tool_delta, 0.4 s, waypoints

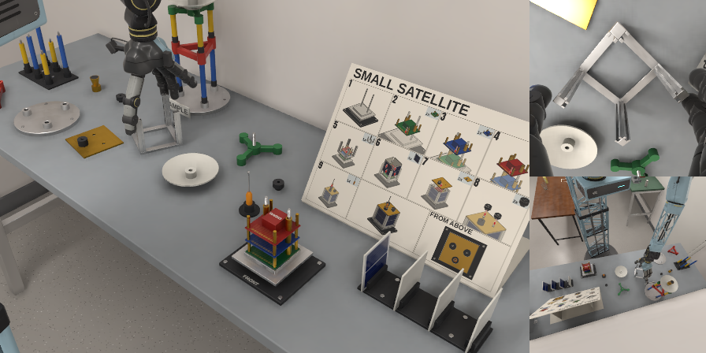R -261 682 1213, 1 100 1, 45 -1 89, 151, tips 0 -88 176, 30 86 178, 0 86 178, -30 125 157. Base. Camera 774, 0 59 81, 100 0 0

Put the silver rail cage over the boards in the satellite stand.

R500500501500500500493t500505500i500494500m500495500r500500500 B500500500
